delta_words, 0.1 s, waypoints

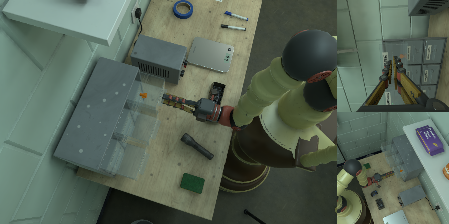R 16 863 370, -95 0 30, 0 100 0, 2. Camera 1114, 2 94 34, 100 -2 0

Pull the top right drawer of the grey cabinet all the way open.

R right 10 down 1 near 3 tipaway 0 close 2
